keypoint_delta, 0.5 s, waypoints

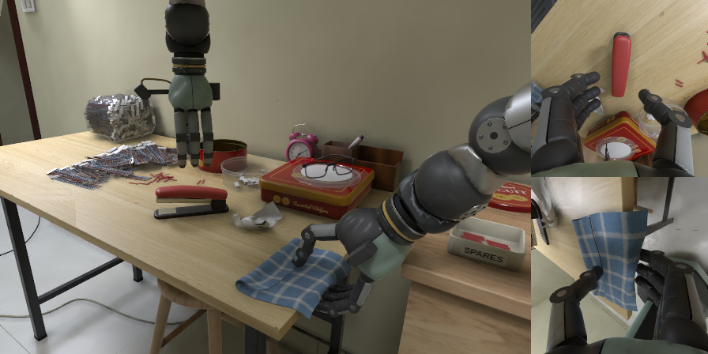R 82 312 445, -54 77 35, 64 64 -42, 47, tips 0 -34 145, 23 32 147, 0 31 147, -23 32 147. L -137 186 662, -1 100 0, -27 0 96, 56, tips 0 38 145, 23 -36 147, 0 -36 146, -23 -36 146. Camera 314, 1 33 94, 100 -2 0

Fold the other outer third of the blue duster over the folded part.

R499473500502504500510507495t500500499i500500500m500500500r500500500 L500500500498500504501500495t500500500i500500500m500500500r500500500
